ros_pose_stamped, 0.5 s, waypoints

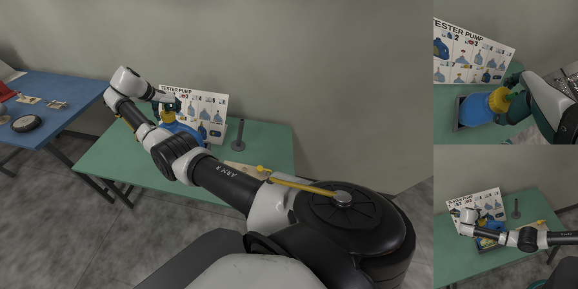R 643 -222 334, 0 -1 -100, 9 -100 1, 71, tips 16 3 124, 24 89 126, 7 89 126, -10 41 59, -22 40 54. Base. Head -36 49. Camera 60 -48 804, 52 -39 -76, -59 -81 1
pose: {position: {x: 0.6426, y: -0.2222, z: 0.3342}, orientation: {x: 0.999, y: 0.047, z: 0.001, w: 0.004}}
gripper: {position: 0.0710}
thumb: {thumb_x: 0.0156, thumb_y: 0.0027, thumb_z: 0.1244}
index: {index_x: 0.0236, index_y: 0.0887, index_z: 0.1256}
middle: {middle_x: 0.0067, middle_y: 0.0885, middle_z: 0.1257}
ring: {ring_x: -0.0101, ring_y: 0.0412, ring_z: 0.0595}
little: {little_x: -0.0220, little_y: 0.0400, little_z: 0.0535}
base: {forward: 0.0000, left: 0.0000, turn_left: 0.000}
head: {pan: -0.634, tilt: 0.855}

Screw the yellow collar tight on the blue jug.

pose: {position: {x: 0.6428, y: -0.2207, z: 0.3306}, orientation: {x: 0.973, y: 0.231, z: 0.000, w: 0.002}}
gripper: {position: 0.0694}
thumb: {thumb_x: 0.0152, thumb_y: 0.0042, thumb_z: 0.1244}
index: {index_x: 0.0235, index_y: 0.0897, index_z: 0.1255}
middle: {middle_x: 0.0067, middle_y: 0.0896, middle_z: 0.1257}
ring: {ring_x: -0.0101, ring_y: 0.0391, ring_z: 0.0644}
little: {little_x: -0.0209, little_y: 0.0394, little_z: 0.0594}
